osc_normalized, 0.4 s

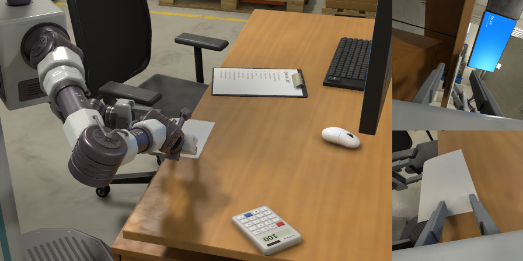R 382 -273 11, 54 54 -64, 71 -71 0, 50. L 407 -70 -7, 71 -70 0, 0 0 100, 56. Camera -318 -1574 913, 43 76 -50, 87 -49 0

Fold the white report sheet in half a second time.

[0.001, -0.003, -0.003, 0.000, 0.000, 0.000, 0.03, 0.238, -0.245, 0.011, -0.001, -0.002, 0.023, 0.67]
